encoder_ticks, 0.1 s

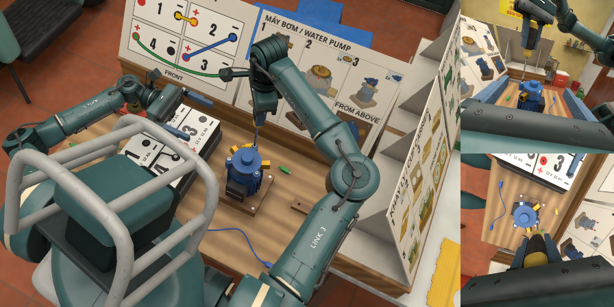R joints 105 11 -89 71 -77 99 116, 507 -20 312, 0 1 -100, 82 57 1, 29. L joints 38 50 -42 92 -32 63 -85, 464 129 244, 0 -100 -1, -100 0 1, 110. Torso joints 352. Base. Camera -98 -231 1163, 48 22 -85, 47 -88 3
3245,2179,1041,2857,1173,3169,3371,29,2484,2622,1568,3097,1680,2763,1084,110,352,0,0,2048

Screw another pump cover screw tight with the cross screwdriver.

3247,2181,1028,2864,1178,3156,3543,0,2485,2621,1567,3095,1679,2764,1084,110,352,0,0,2048
